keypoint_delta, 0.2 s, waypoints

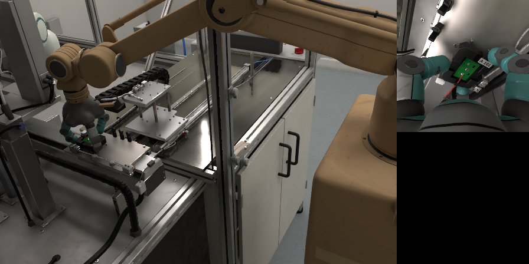R -333 559 866, 3 100 4, -52 5 -86, 65, tips 0 -31 115, 42 24 119, -42 24 119. Camera 702, -4 55 83, 100 8 0

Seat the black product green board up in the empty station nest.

R500506500493500488508498513t500499500i479488492m521488492
